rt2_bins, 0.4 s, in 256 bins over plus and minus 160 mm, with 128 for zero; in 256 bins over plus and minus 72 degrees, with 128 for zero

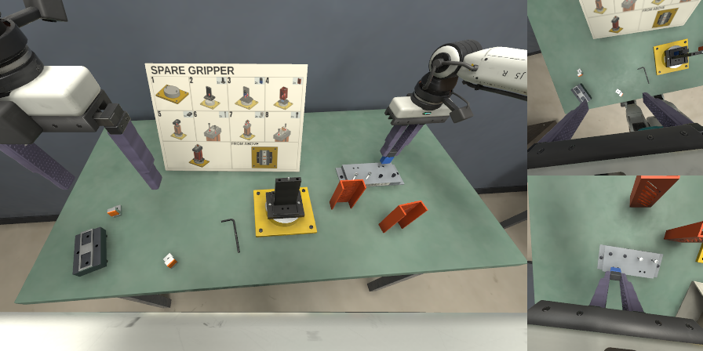R 568 -365 885, 0 0 -100, -8 100 0, 23. L 333 238 1079, 0 0 -100, 0 -100 0, 128. Base. Head 0 54. Camera 143 0 1355, 58 0 -81, 0 -100 0

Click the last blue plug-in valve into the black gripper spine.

0 128 128 133 128 128 128 255 128 128 128 128 128 128 0 128 128 128 128 128
